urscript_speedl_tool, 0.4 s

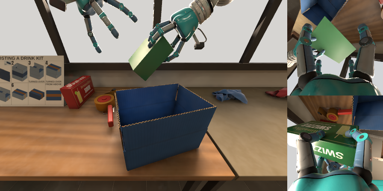R 48 27 364, -72 67 19, -52 -32 -79, 74, tips 0 -41 122, 41 0 122, 0 46 123, -45 0 123. L -88 -15 357, 56 82 12, -80 57 -18, 126, tips 0 73 123, 73 0 123, 0 -73 123, -72 0 123. Base. Head -16 30. Camera 345, 0 50 86, 100 0 0

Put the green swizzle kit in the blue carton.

speedl(in_tool([0.033, 0.050, 0.016, -0.24, -0.24, 0.12]), a=5) # right
rq_move(136) # right
set_thumb([0.000, 0.000, 0.000]) # right
set_index([0.000, 0.000, 0.000]) # right
set_middle([0.000, 0.000, 0.000]) # right
set_ring([0.000, 0.000, 0.000]) # right
speedl(in_tool([-0.027, -0.046, 0.028, 0.00, 0.00, 0.00]), a=5) # left
rq_move(0) # left
set_thumb([0.000, 0.000, 0.000]) # left
set_index([0.000, 0.000, 0.000]) # left
set_middle([0.000, 0.000, 0.000]) # left
set_ring([0.000, 0.000, 0.000]) # left
set_base([0.000, 0.000, 0.000])
set_head([0.00, 0.00])
